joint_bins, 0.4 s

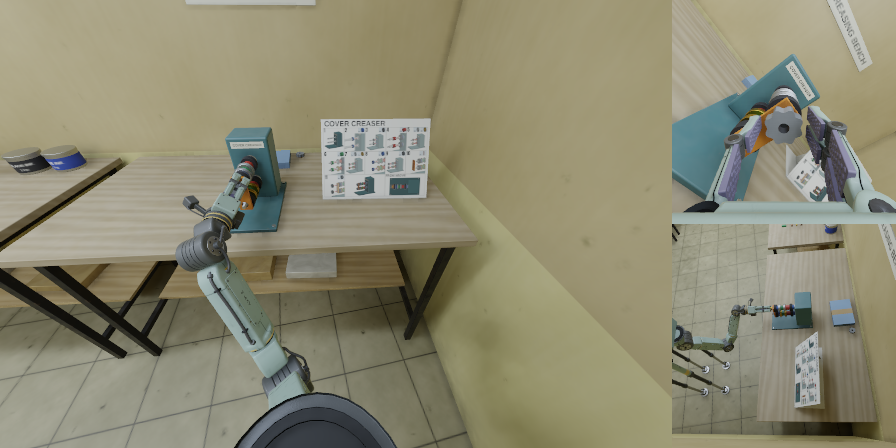R joints -15 28 -13 120 -38 -68 150, 845 153 170, 99 -14 0, -8 -58 81, 58. Torso joints 620. Base. Head -12 40. Camera 239 -17 509, 75 -15 -64, -20 -98 0

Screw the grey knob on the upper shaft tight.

129 129 127 128 129 127 121 137 128 128 128 128 128 128
